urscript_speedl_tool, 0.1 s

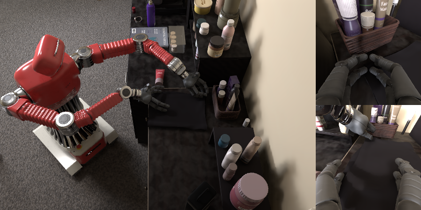R 26 1264 899, 89 43 13, 19 -9 -98, 126, tips 18 -72 147, 18 72 147, -18 72 147, -18 -72 146. L 259 1267 933, 71 56 -42, -51 0 -86, 3, tips 19 10 146, 18 -10 146, -18 -9 146, -18 11 147. Camera 1300, 0 83 56, 100 0 0

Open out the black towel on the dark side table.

speedl(in_tool([0.000, 0.000, 0.000, 0.00, 0.00, 0.00]), a=5) # right
rq_move(0) # right
set_thumb([0.000, 0.000, 0.000]) # right
set_index([0.000, 0.000, 0.000]) # right
set_middle([0.000, 0.000, 0.000]) # right
set_ring([0.000, 0.000, 0.000]) # right
speedl(in_tool([0.000, 0.000, 0.000, 0.00, 0.00, 0.00]), a=5) # left
rq_move(248) # left
set_thumb([0.000, 0.000, 0.000]) # left
set_index([0.000, 0.000, 0.000]) # left
set_middle([0.000, 0.000, 0.000]) # left
set_ring([0.000, 0.000, 0.000]) # left
